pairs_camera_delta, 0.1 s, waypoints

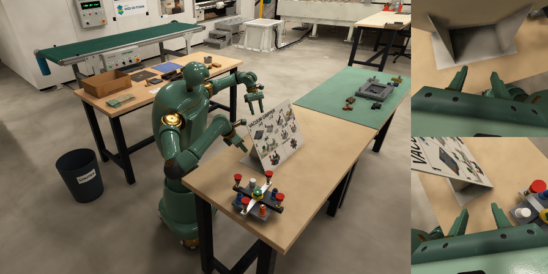R 182 50 1299, 55 53 64, 44 47 -76, 52. L 320 -154 1598, 23 97 0, -94 22 -26, 52. Base. Camera 953, -5 -84 -55

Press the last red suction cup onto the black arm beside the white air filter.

R: position x=+0 y=-1 z=+2 rotation rx=+0.0 ry=+0.1 rz=+0.3 | L: position x=+0 y=+0 z=-1 | base forward=+0 left=+0 turn_left=+0.0
